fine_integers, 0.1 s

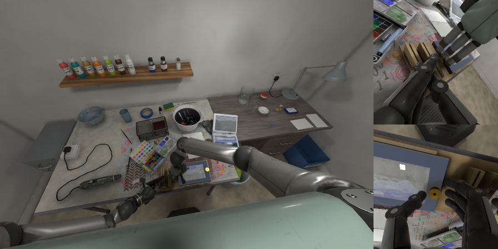R 402 -5 48, 1 0 -100, -27 96 0, 36, tips 0 -28 145, 23 26 146, 0 26 147, -23 26 147. L 360 101 75, 56 -69 -46, -54 -72 43, 0, tips 0 -22 143, 23 -3 154, 0 -32 158, -23 -9 155. Base. Head -9 52. Camera 127 -10 888, 61 -9 -78, -15 -99 0
40154,-539,4825,-4325,31015,33,3637,0,-2796,14490,2303,2582,14647,0,2611,14713,-2303,2559,14661,35970,10063,7545,21866,-4266,10397,0,0,-2187,14250,2303,-315,15444,0,-3245,15766,-2303,-916,15547,0,0,0,-1507,8991

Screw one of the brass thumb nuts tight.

40192,-552,4869,-11227,29344,98,3661,0,-2805,14477,2303,2557,14639,0,2626,14731,-2303,2591,14668,35932,10159,7089,21945,-4306,10346,0,0,-3687,13209,2303,-945,15577,0,-1461,15623,-2203,-2601,15788,-2,-7,-3,-1530,8986
